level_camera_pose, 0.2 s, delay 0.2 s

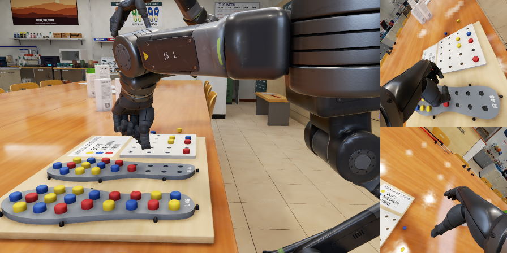R -180 -93 901, 0 100 0, -100 0 6, 96, tips 15 -12 123, 21 106 124, 4 106 125, -13 107 122, -28 104 102. L -103 178 567, 0 100 0, 36 0 -93, 11, tips 17 -28 106, 17 -66 108, 6 -43 74, -10 -41 65, -21 -39 58. Camera 230, 0 22 97, 100 -1 0
R455477475500600500400500506096t500500500i500500500m500500500r500500500l500500500 L474544392500600500536500407011t500500500i500500500m500500500r500500500l500500500

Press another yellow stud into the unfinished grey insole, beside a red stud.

L482544415500600500546500411011t500500501r500500501
